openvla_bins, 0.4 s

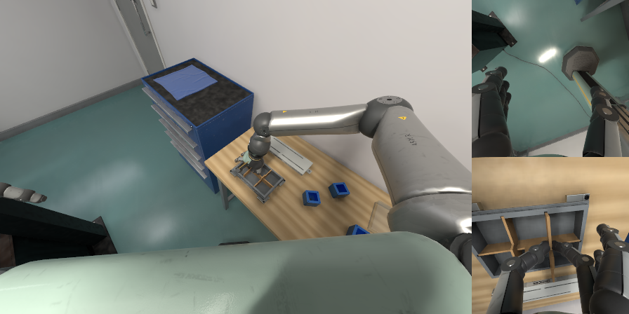R 72 55 753, -4 43 90, -69 -66 28, 0, tips 0 -8 143, 23 78 145, 0 6 145, -23 80 144. L -486 87 319, 0 57 82, 100 -6 4, 126, tips 0 76 145, 23 -74 147, 0 -74 147, -23 -74 147. Base. Camera 719, 0 -56 -83

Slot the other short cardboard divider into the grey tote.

128 129 129 125 126 129 0 128 128 128 128 128 128 128 128 128 128 128 128 128 128 128 128 128 128 255 128 128 128 128 128 128 128 128 128 128 128 128 128 128 128
